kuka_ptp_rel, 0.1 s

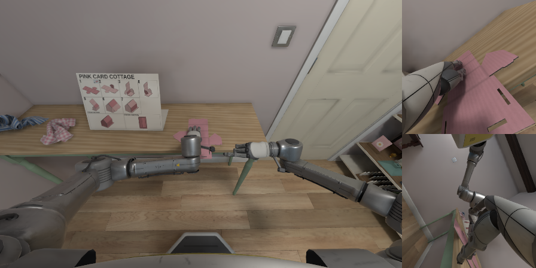R joints 20 59 -52 98 -23 48 37, 490 -152 52, 32 71 -62, -34 70 63, 74, tips 9 -10 133, 16 112 134, 7 47 80, -11 43 71. L joints 42 28 -74 107 3 -84 87, 595 21 -23, 13 0 -99, -99 -1 -13, 38, tips 31 -106 99, 29 -155 105, 5 -166 110, -19 -156 105. Torso joints 711. Base. Head 0 49. Camera 133 -2 607, 66 0 -75, 0 -100 0

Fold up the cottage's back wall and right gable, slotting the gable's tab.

R: GRIP(73.2)
L: PTP_REL {A1 -0.47, A2 0.06, A3 -0.26, A4 1.00, A5 -0.53, A6 -0.81, A7 0.22}
L: GRIP(42.4)
